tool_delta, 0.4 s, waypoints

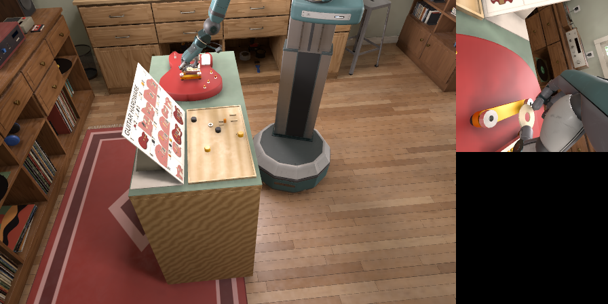R -211 778 1318, -22 93 28, -79 0 -62, 17, tips 17 23 107, 17 67 108, 7 44 67. Base. Camera 1728, -2 72 69, 100 2 0

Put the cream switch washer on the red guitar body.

R400478529506500517485t499503499i501495498m500501498
